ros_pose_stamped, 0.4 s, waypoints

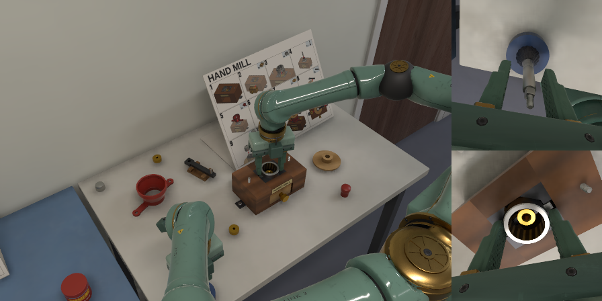R 553 47 889, 0 0 -100, -44 -90 0, 52. L 415 396 879, 0 -1 -100, -6 -100 1, 38. Base. Camera -11 649 1731, 57 -45 -69, -64 -77 -2
right_pose: {position: {x: 0.5532, y: 0.0473, z: 0.8895}, orientation: {x: 0.974, y: -0.227, z: -0.001, w: 0.002}}
right_gripper: {position: 0.0516}
left_pose: {position: {x: 0.4149, y: 0.3965, z: 0.8788}, orientation: {x: 1.000, y: -0.030, z: 0.002, w: 0.006}}
left_gripper: {position: 0.0379}
base: {forward: 0.0000, left: 0.0000, turn_left: 0.000}

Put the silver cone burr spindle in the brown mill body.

right_pose: {position: {x: 0.5527, y: 0.0473, z: 0.8881}, orientation: {x: 0.974, y: -0.227, z: -0.001, w: 0.002}}
right_gripper: {position: 0.0415}
left_pose: {position: {x: 0.4152, y: 0.3967, z: 0.8784}, orientation: {x: 1.000, y: -0.030, z: 0.001, w: 0.005}}
left_gripper: {position: 0.0000}
